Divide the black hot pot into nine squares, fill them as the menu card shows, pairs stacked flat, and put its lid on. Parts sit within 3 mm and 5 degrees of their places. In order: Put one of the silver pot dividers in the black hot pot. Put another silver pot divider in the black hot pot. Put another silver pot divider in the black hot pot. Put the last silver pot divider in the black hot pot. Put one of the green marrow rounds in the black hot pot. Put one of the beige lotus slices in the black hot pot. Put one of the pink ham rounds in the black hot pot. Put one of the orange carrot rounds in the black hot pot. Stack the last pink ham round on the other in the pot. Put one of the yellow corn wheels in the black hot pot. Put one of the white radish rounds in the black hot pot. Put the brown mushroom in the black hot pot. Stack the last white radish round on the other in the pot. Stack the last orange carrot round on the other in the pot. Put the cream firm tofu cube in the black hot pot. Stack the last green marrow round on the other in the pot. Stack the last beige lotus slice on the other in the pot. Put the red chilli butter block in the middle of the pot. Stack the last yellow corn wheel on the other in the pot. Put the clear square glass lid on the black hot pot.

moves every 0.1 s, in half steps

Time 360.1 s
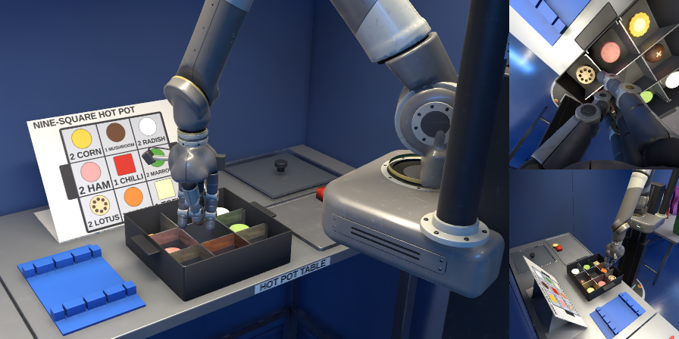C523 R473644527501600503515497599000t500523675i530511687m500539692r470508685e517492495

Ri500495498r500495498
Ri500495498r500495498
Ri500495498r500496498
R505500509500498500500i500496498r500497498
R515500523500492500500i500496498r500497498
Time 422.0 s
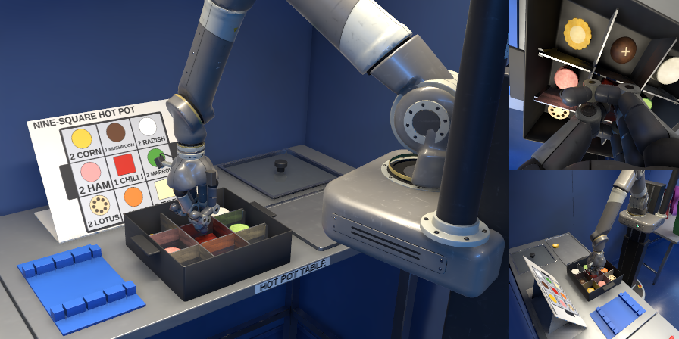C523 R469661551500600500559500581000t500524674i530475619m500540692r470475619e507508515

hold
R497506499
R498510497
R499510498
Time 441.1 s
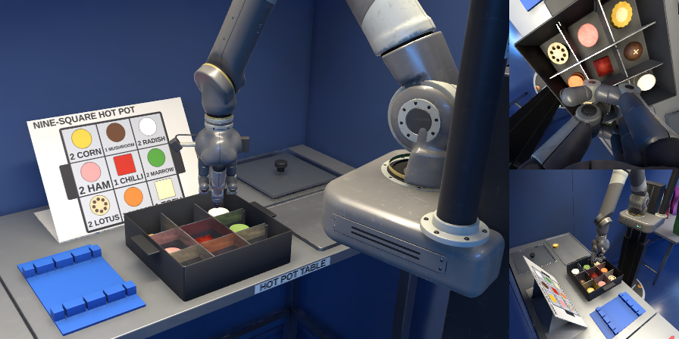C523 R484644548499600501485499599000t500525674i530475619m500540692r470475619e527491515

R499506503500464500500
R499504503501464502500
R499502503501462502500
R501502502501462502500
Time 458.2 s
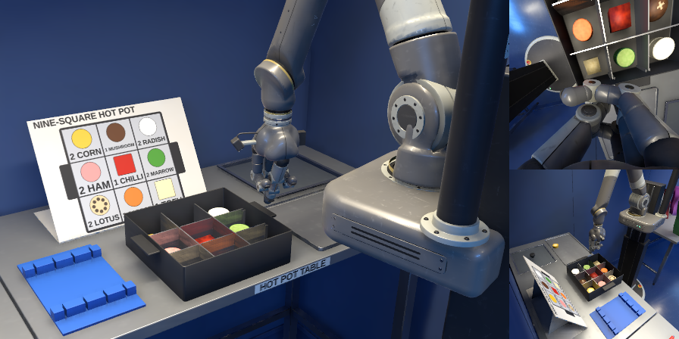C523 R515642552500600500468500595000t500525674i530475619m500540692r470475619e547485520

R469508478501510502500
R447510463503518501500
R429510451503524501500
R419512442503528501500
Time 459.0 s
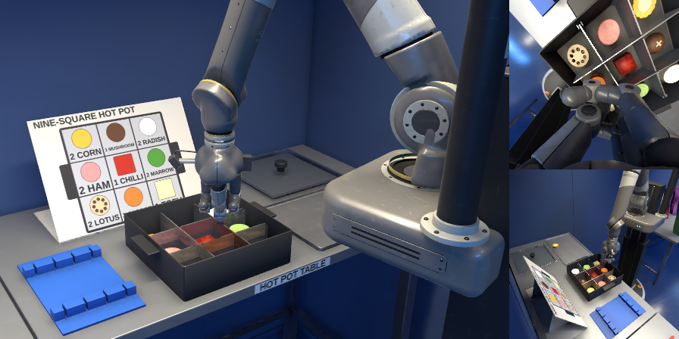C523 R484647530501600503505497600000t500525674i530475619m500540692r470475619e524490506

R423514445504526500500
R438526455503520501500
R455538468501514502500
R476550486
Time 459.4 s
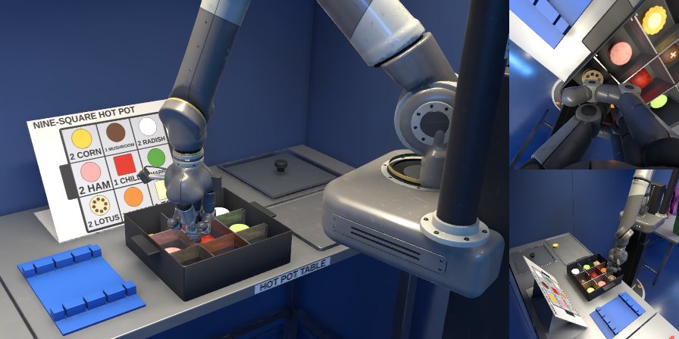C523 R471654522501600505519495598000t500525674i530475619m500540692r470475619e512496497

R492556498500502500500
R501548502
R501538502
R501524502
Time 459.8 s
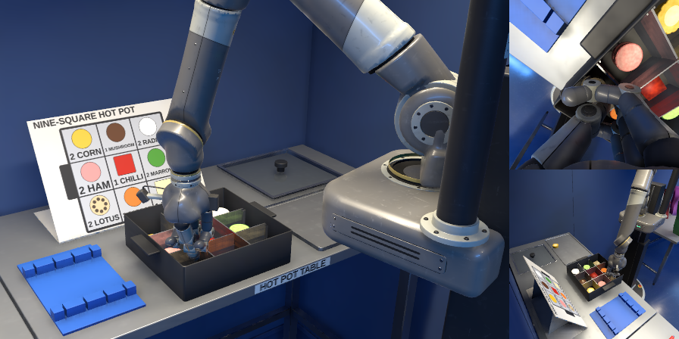C523 R471664522502600505519495598000t500525674i530475619m500540692r470475619e505503499

R501514502
R501506502
hold
hold
hold
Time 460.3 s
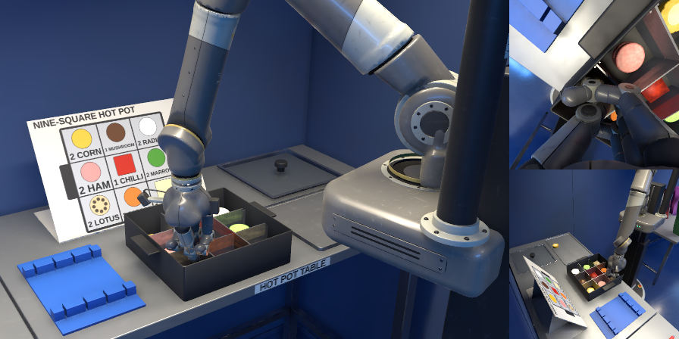C523 R471665522501600505519495598000t500525674i530475619m500540692r470475619e504505499

R502504499
R502508499
R502510499
R500508500
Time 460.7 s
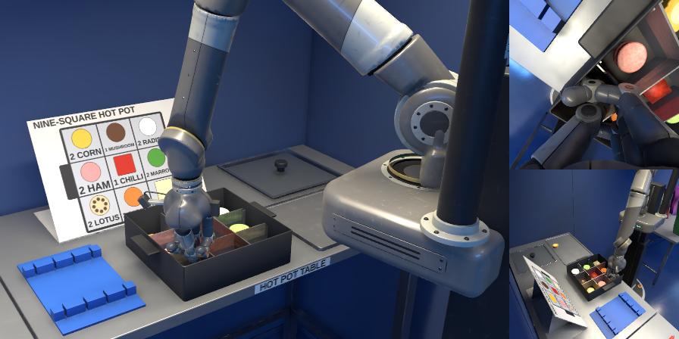C523 R471667522502600505519495598000t500525674i530475619m500540692r470475619e503506500

R499504498
hold
R500498496
R500498496
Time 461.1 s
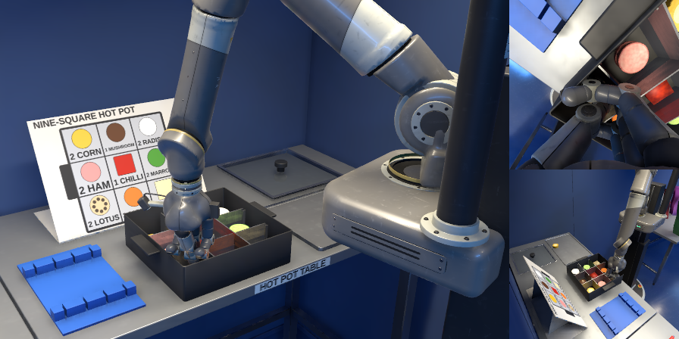C523 R471667521501600505519495598000t500525674i530475619m500540692r470475619e502506499

hold
hold
R500494500i500500499
R500484500
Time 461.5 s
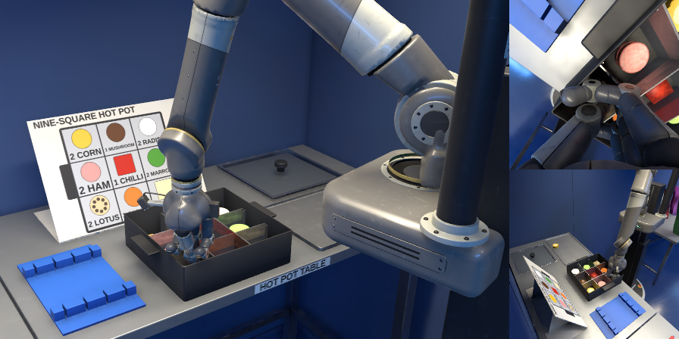C523 R471666521501600505519495598000t500525674i530475619m500540692r470475619e503506499

R501466502
R501448502
R506430494498506501500e549450489
R515420487498514501500e560442485
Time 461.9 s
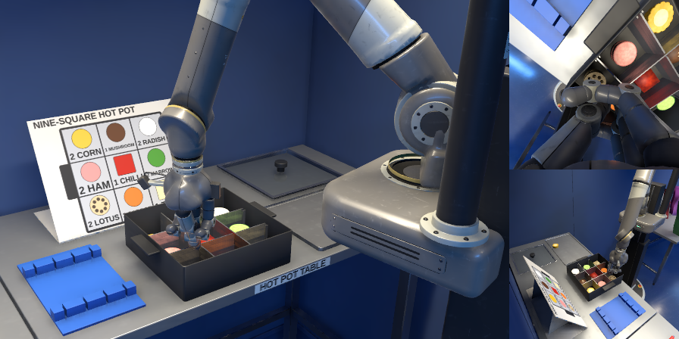C523 R472653520501600504523496597000t500525674i530475619m500540692r470475619e510498497

R526430481496524500500i500500501e556448482
R535448476494532501500
R529468479494528501500
R522478486496518500500
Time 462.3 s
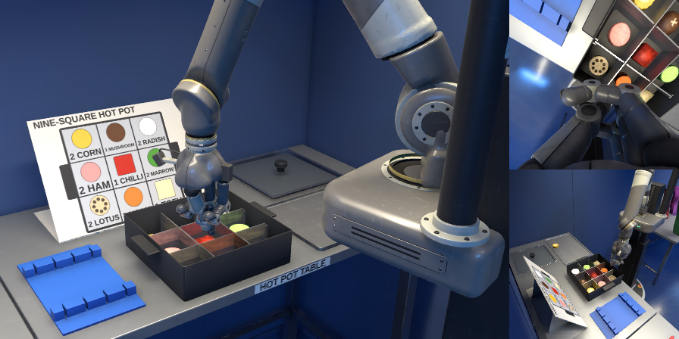C523 R478643516499600501541499591000t500525674i530475619m500540692r470475619e521488493

R511490491497510499500
hold
R500500500
hold
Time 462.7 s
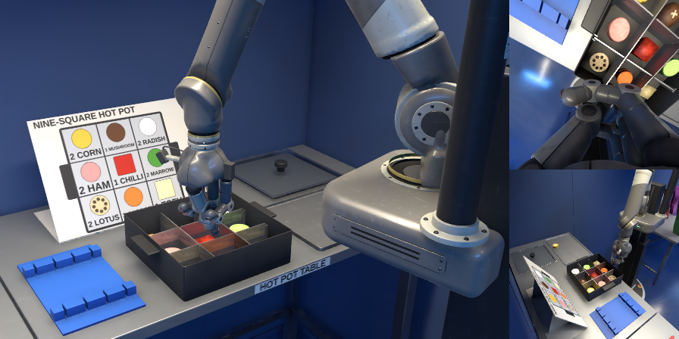C523 R479642515500600500544500590000t500525674i530475619m500540692r470475619e523487493

hold
hold
R489504513499506498500
R475506528499512498500
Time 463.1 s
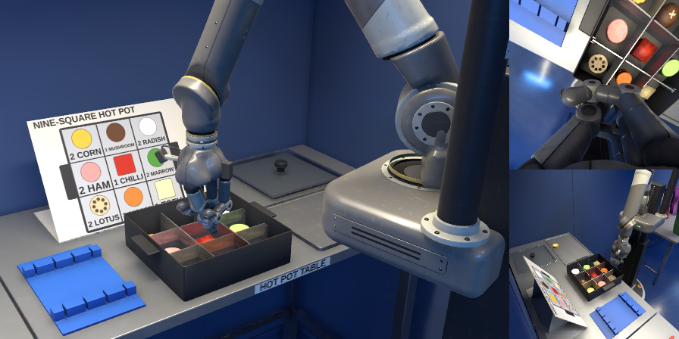C523 R478642517501600500547500588000t500525674i530475619m500540692r470475619e522487493

R455508546497522499500
R440510561496530497500
R433514568496532497500
R430516567497532499500
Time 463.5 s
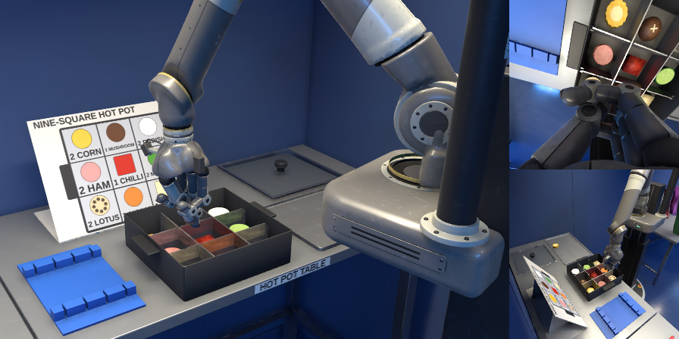C523 R464645530502600497565501576000t500525674i530475619m500540692r470475619e513495498

R433514565496534500500
R436510566496534500500
R435512569496534500500
R436516566497532502500
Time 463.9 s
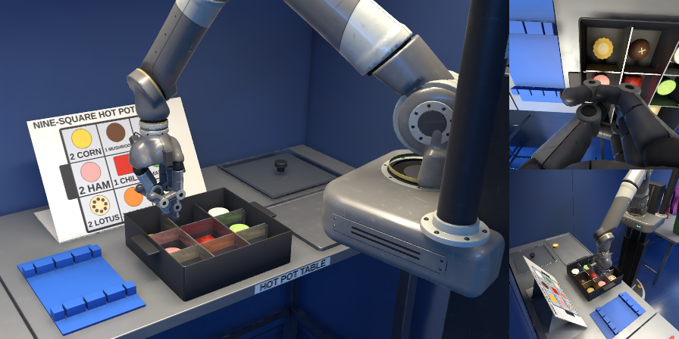C523 R450648545502600493582503556000t500525674i530475619m500540692r470475619e504507505

R451528551498524501500
R471540530500514500500
R489550513501506502500
R497552504
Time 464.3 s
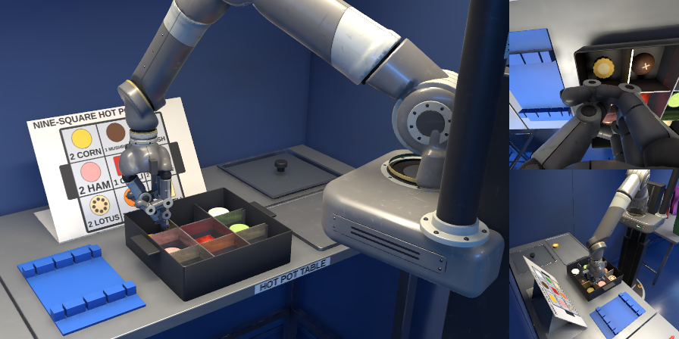C523 R444657551501600492588503548000t500525674i530475619m500540692r470475619e498518510

R502548499
R500538500
R500526500
R500514500
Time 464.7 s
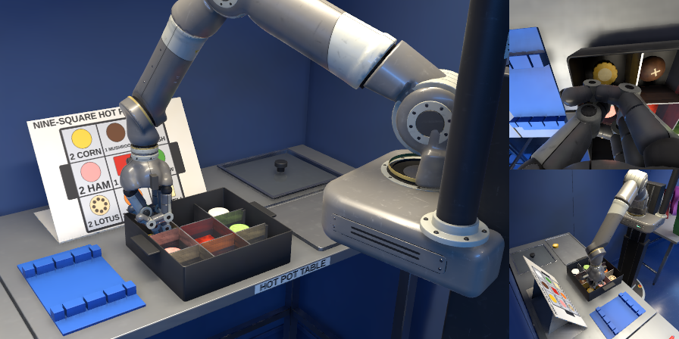C523 R444665551501600492587503548000t500525674i530475619m500540692r470475619e495523512

R502506499
hold
hold
hold
R500502500e505500509
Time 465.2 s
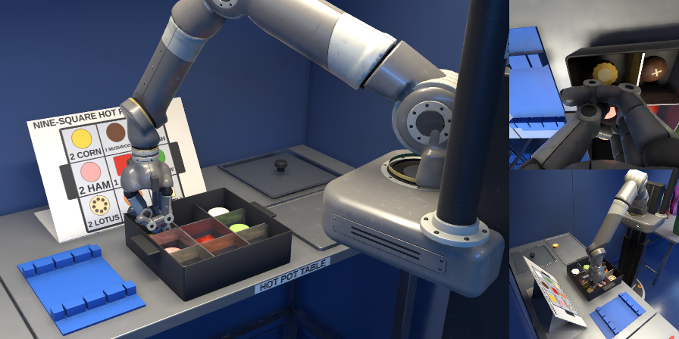C523 R444665550501600492587503548000t500525674i530475619m500540692r470475619e495524512

R501504502e503502510
R501506502
R501506502
R500504500
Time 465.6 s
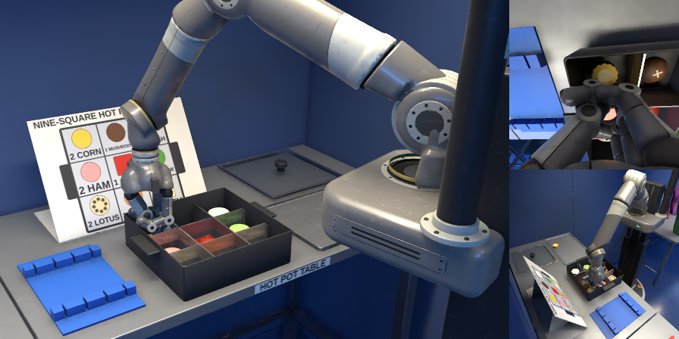C523 R444666551501600492587503549000t500525674i530475619m500540692r470475619e495524514

R499502503
R497500504
hold
hold
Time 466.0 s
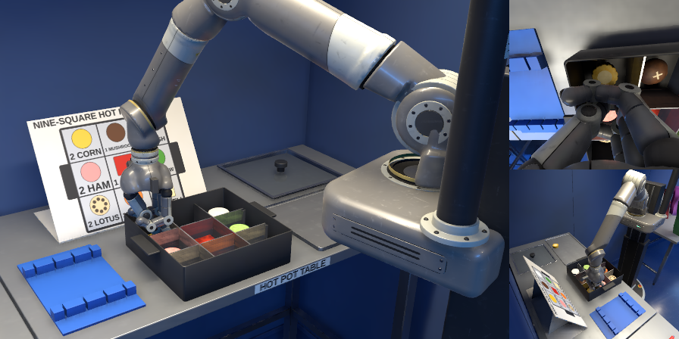C523 R444667551501600492587503549000t500525674i530475619m500540692r470475619e495525514

hold
R500494500
R500484500
R501468502
R501454502
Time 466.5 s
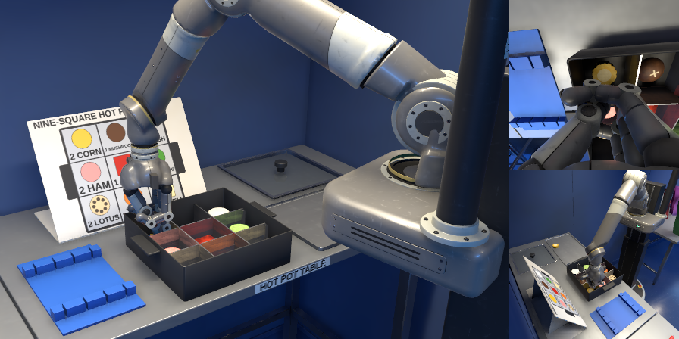C523 R444663551500600492587503548000t500525674i530475619m500540692r470475619e496522513

R502436499500504500500
R503422496503510501500
R505428493506518499500
R506444490511526499500
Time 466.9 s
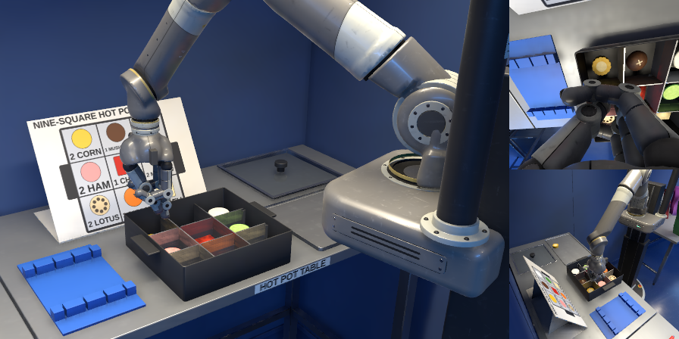C523 R444649551499600494590503544000t500525674i530475619m500540692r470475619e501512507

R505462493508524498500
R503476494505516497500
R502488499503508498500
hold
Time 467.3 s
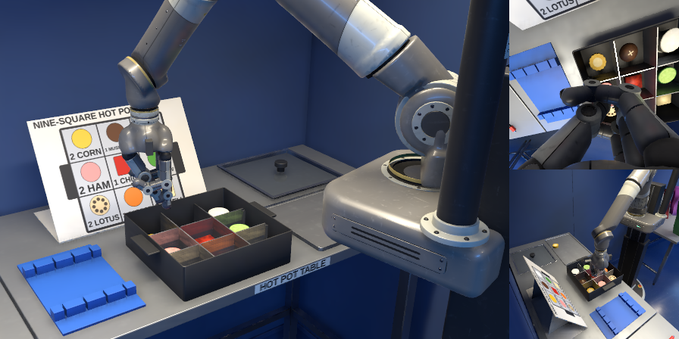C523 R445642550500600500596500529000t500525674i530475619m500540692r470475619e502508501

hold
hold
Rt500488506
hold
Rt500488505
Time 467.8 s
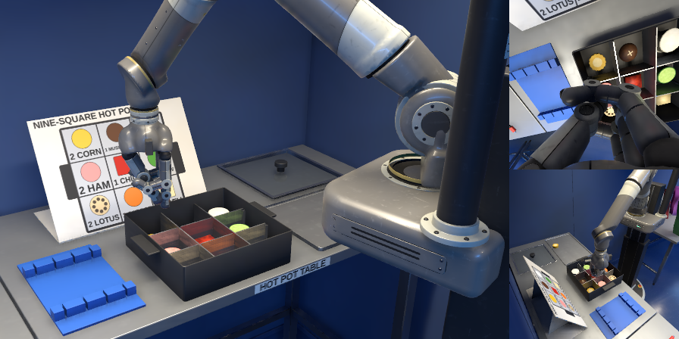C523 R445642550500600500596500529000t500520676i530475619m500536692r470475619e502508501

Rt500488505
Rt500487505
Rt500484505
Rt500486504
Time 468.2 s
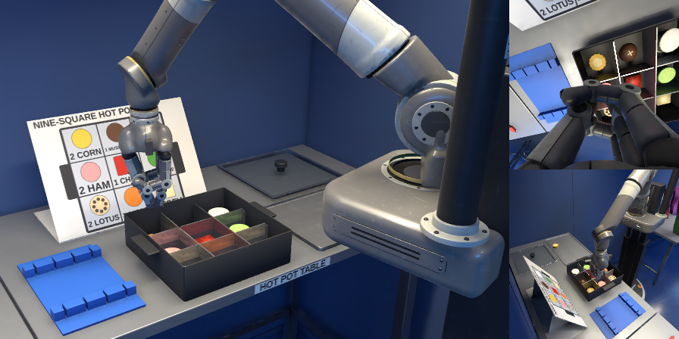C523 R445642550500600500596500529000t500502684i530475619m500521690r470475619e502508501

Rt500486503
Rt500483503
Rt500482503
Rt500481503
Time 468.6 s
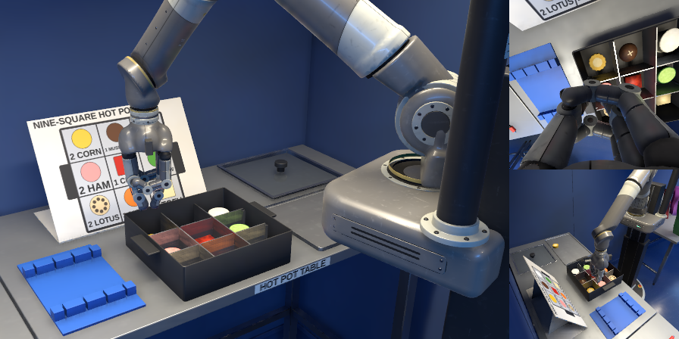C523 R445642550500600500596500529005t500485687i530475619m500513689r470475619e502508501

Rt500480502
R503500501t500494501
R518500511t500494500
R534500524t500494500
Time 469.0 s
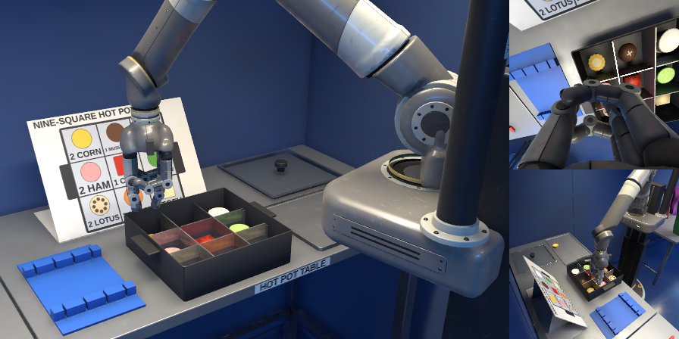C523 R447642550500600500596500529019t500471689i530475619m500513689r470475619e502507501

R559500540
R579498554t500494500
R588500558t500494500
R588504558t500494500
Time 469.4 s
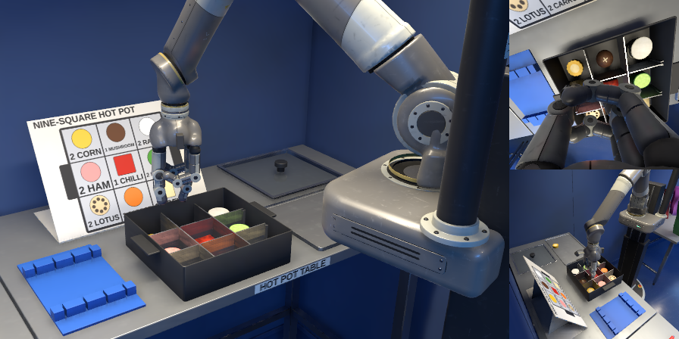C523 R462642561500600500596500529025t500465689i530475619m500513689r470475619e508503508

R586506559t500494500
R584506560500498500500t500494500
R586506559t500494500
R586504559t500494500
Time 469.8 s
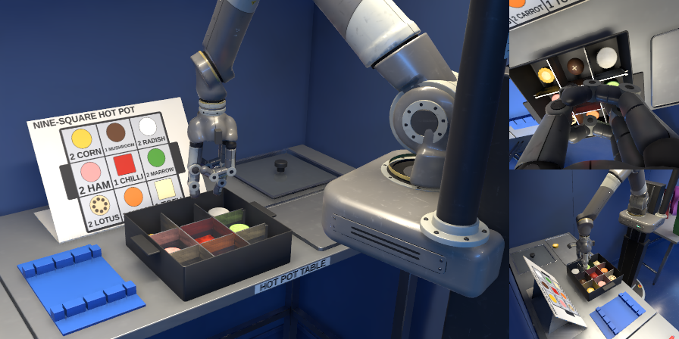C523 R481643574500600500595501530032t500458689i530475619m500513689r470475619e516501517

R588504558t500494500e540494546
R589502560t500495500
R589504560t500495500
R586508559t500496500
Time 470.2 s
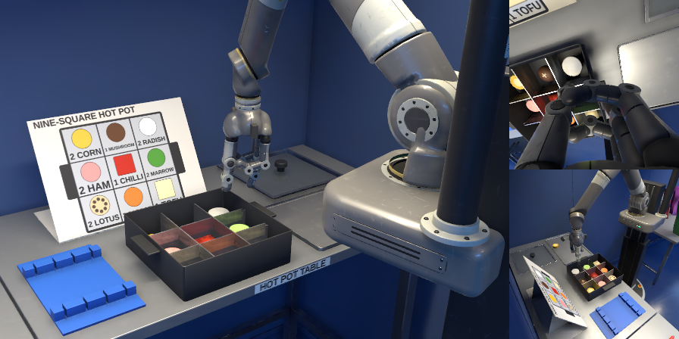C523 R501644587500600500595501530039t500451689i530475619m500513689r470475619e525500527

R586506559t500496500
R589502560500498500500
R591502559t500495499
R589504560t500495499
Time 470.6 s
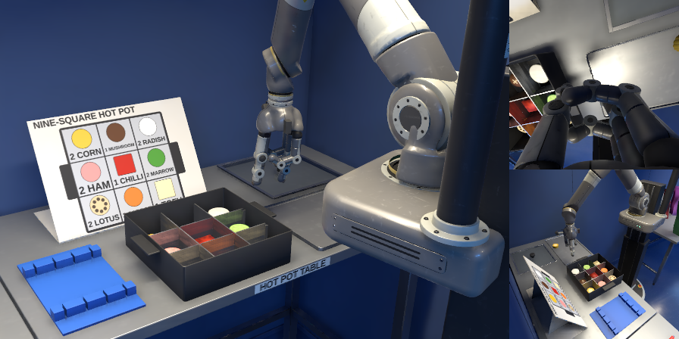C523 R521645600499600499595501531042t500448689i530475619m500513689r470475619e534502536

R587504561t500495499
R586504559t500494499
R588504558t500494499
R590506557t500495499
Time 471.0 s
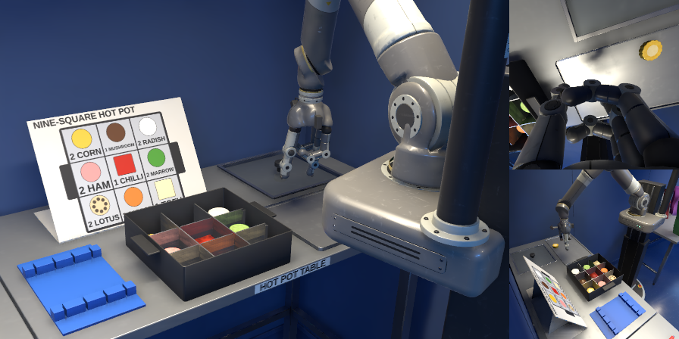C523 R540646613500600499595501531048t500442688i530475619m500513689r470475619e543505545

R590506557t500495499
R591506559502498499500t500496499e554524539
R588506558t500496499
R585510558t500496499
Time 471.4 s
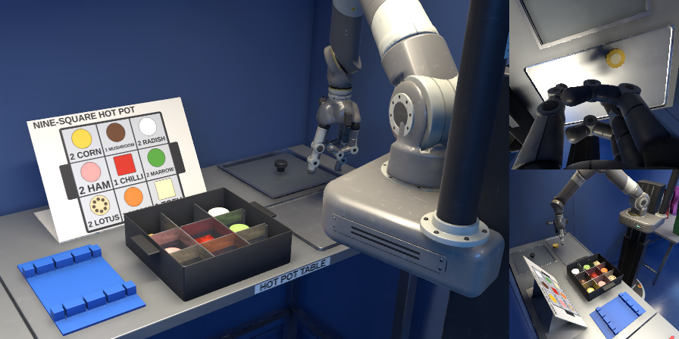C523 R560648626500600499595500532052t500437687i530475619m500513689r470475619e554511554

R577528551t500496499
R567546542500500500500t500496499
R543550528t500496499
R518542515t500496499
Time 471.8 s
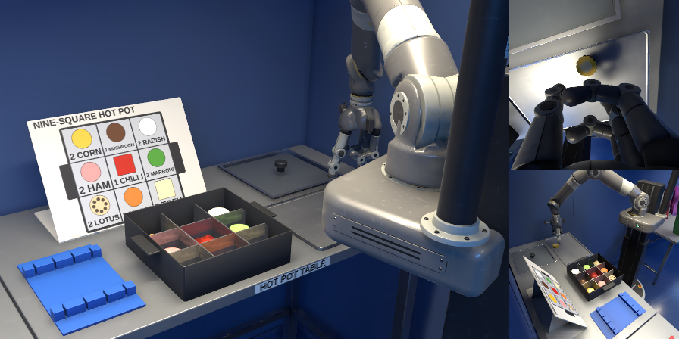C523 R574656636500600499595501532056t500433686i530475619m500513689r470475619e562522563

R502522503t500496499
Rt500496499
Rt500496499
R500500500t500496499
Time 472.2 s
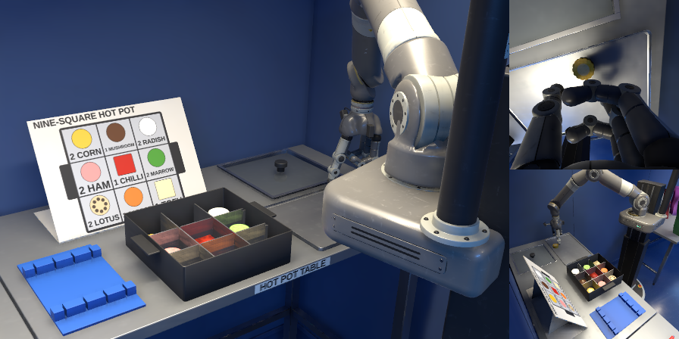C523 R575659636500600499595500532060t500429685i530475619m500513689r470475619e562524564

Rt500496499
Rt500496499
Rt500496499
Rt500496499
Rt500498499
R500498500t500498499
R500496500499500503500t500498499
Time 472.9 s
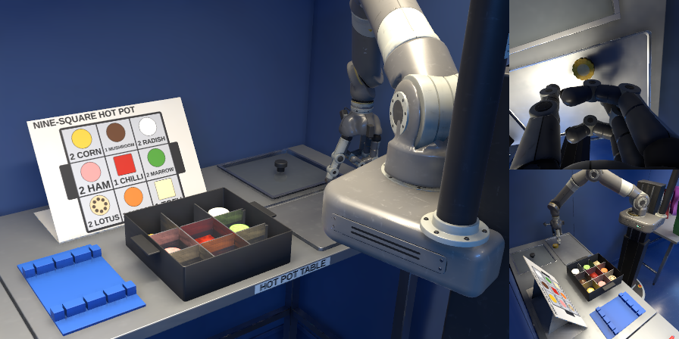C523 R575659636500600499595500532066t500423683i530475619m500513689r470475619e562524564

hold
Rt500498499
Rt500498499
Rt500498499
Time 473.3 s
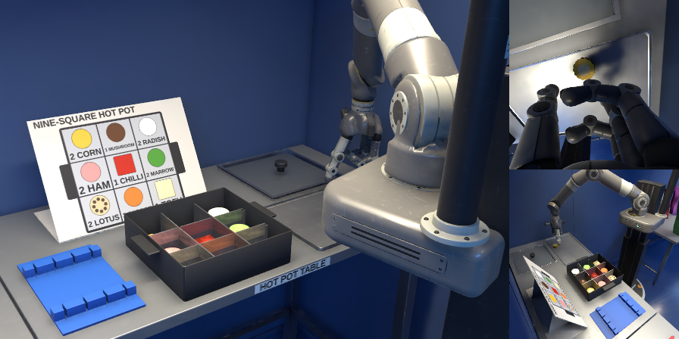C523 R574658636499600499595502532068t500421682i530475619m500513689r470475619e563524564

Rt500498499
Rt500498499
Rt500498499
Rt500498499
Rt500498499
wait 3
Rt500502501
hold
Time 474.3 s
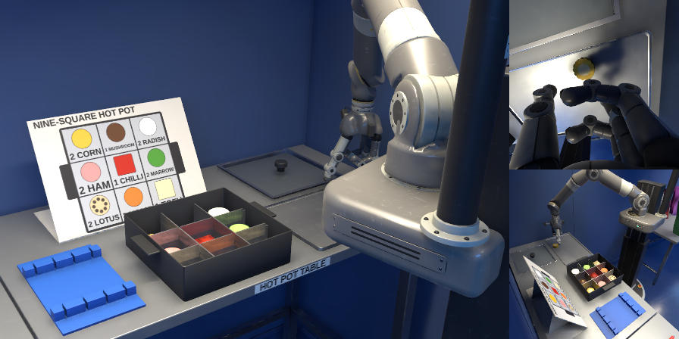C523 R575659636499600499595502532071t500418680i530475619m500513689r470475619e563524564

hold
Rt500503501
Rt500503501
Rt500503501
Rt500503501
Rt500503501
Rt500503501
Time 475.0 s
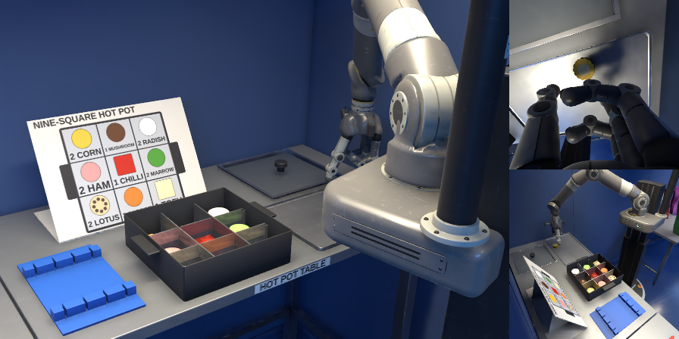C523 R575659636499600499595502532066t500424682i530475619m500513689r470475619e563524564

Rt500503501
R498500501t500503501
R496508509t500503501
R493516520t500503501
R491530528t500503501
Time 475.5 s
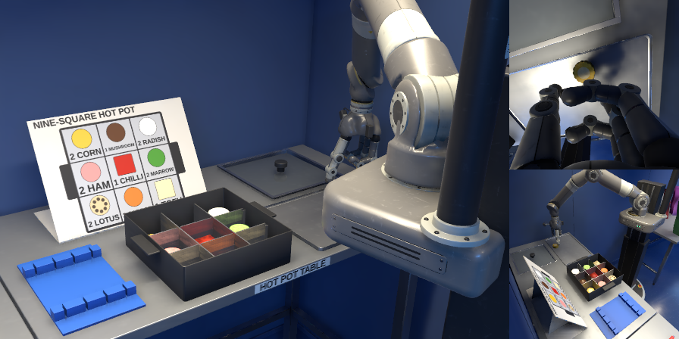C523 R574660638499600499595502532062t500427684i530475619m500513689r470475619e563527565

R490538531t500503501
R494536522t500503501
R497528511t500503501
R499524503t500503501
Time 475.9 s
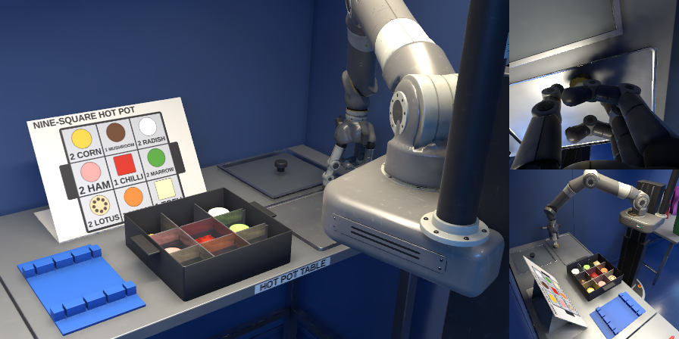C523 R572668643499600499595502532059t500430685i530475619m500513689r470475619e562535569

R498520501t500503501
R498514501t500503501
Rt500503501
Rt500503501
